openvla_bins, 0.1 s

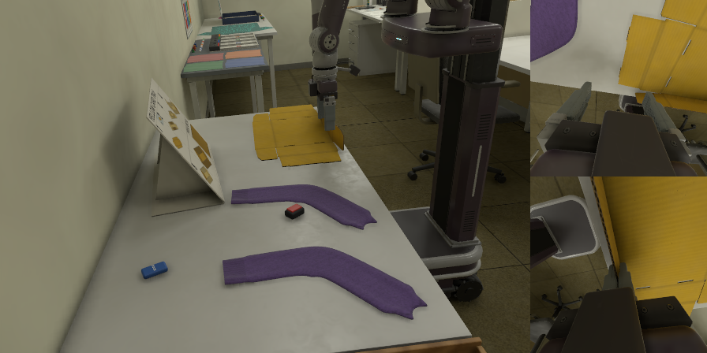R 216 -243 1576, 8 89 44, -100 9 -1, 7. L 177 -164 1218, 9 89 45, -7 -44 89, 94. Base. Camera 556, -8 -89 -45

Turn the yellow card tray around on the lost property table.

130 132 126 128 135 132 0 128 128 128 128 128 128 255 128 128 128
